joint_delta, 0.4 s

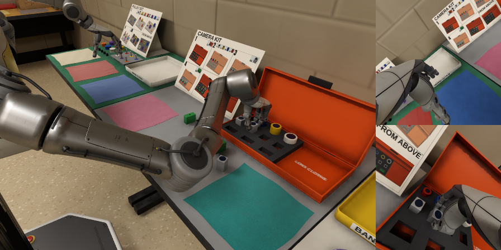R joints 52 35 -41 81 36 -71 39, 801 -214 50, 0 0 -100, 100 8 0, 24, tips 15 29 134, 25 69 135, 7 69 136, -11 46 60. L joints 77 114 -89 113 -88 38 -161, 494 485 179, 0 0 -100, -100 0 0, 104, tips 9 10 133, 25 -112 135, 6 -113 135, -11 -113 131. Torso joints 622. Base. Camera 174 -764 585, 44 71 -56, 85 -53 0

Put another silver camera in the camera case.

R498497499494497506499485t501514497i499492498m500493497r500500500 B500500500
